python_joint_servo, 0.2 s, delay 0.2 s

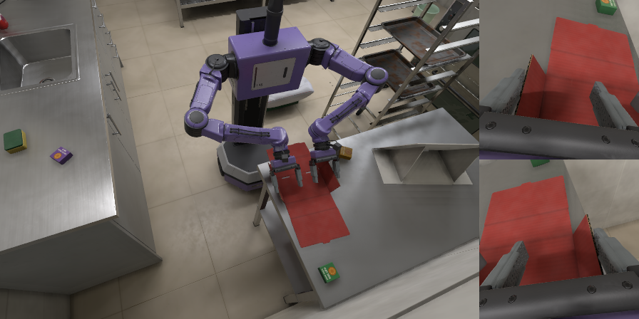R joints 83 36 83 109 1 85 66, 608 -85 865, 82 0 -58, -3 -100 -5, 94. L joints 92 37 73 110 7 75 73, 614 89 867, 82 -6 -57, -4 -100 4, 94. Torso joints 659. Base. Camera 961 -440 1802, -49 18 -85, 29 96 3
right.servo_j([1.451, 0.636, 1.446, 1.909, 0.012, 1.485, 1.159])
right.gripper.move(0.094)
left.servo_j([1.609, 0.653, 1.279, 1.912, 0.126, 1.311, 1.266])
left.gripper.move(0.094)
torso.move(0.659)
base.move(0.000, 0.000, 0.000)

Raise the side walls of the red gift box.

right.servo_j([1.495, 0.951, 1.479, 1.971, 0.534, 0.969, 0.697])
right.gripper.move(0.046)
left.servo_j([1.692, 0.914, 1.261, 1.964, 0.575, 0.885, 0.824])
left.gripper.move(0.048)
